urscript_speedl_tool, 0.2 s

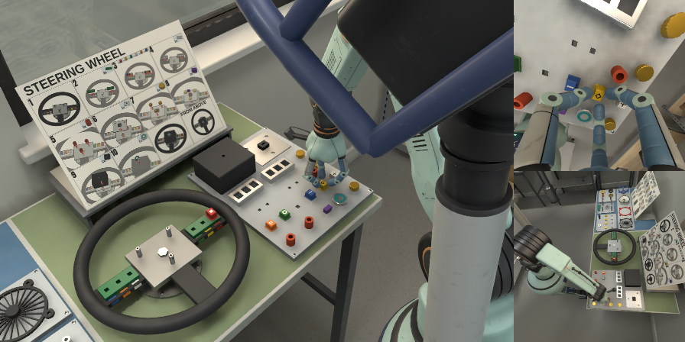R 126 797 828, 0 100 0, 82 0 57, 22, tips 0 -20 145, 15 9 146, -16 9 145. Base. Camera 823, -3 68 74, 100 5 0

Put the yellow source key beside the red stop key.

speedl(in_tool([0.000, -0.001, 0.014, 0.00, 0.00, 0.00]), a=5)
rq_move(219)
set_thumb([0.000, 0.006, 0.000])
set_index([-0.005, -0.001, 0.000])
set_middle([0.005, -0.001, 0.001])
set_base([0.000, 0.000, 0.00])
